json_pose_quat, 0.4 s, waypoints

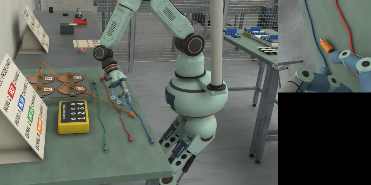R 339 228 57, -34 63 -70, 34 -61 -71, 26, tips 0 28 102, 15 9 147, -15 9 146. Base. Camera 641 1574 689, -24 -89 -39, -97 24 5
{"arm": {"position": [0.339, 0.228, 0.057], "rotation": [0.375, -0.894, -0.229, 0.092], "gripper": 0.026, "thumb": [0.000, 0.028, 0.102], "index": [0.015, 0.009, 0.147], "middle": [-0.015, 0.009, 0.146]}, "base": [0.000, 0.000, 0.000]}

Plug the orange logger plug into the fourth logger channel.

{"arm": {"position": [0.329, 0.248, 0.030], "rotation": [0.377, -0.901, -0.197, 0.079], "index": [0.015, 0.008, 0.147]}}
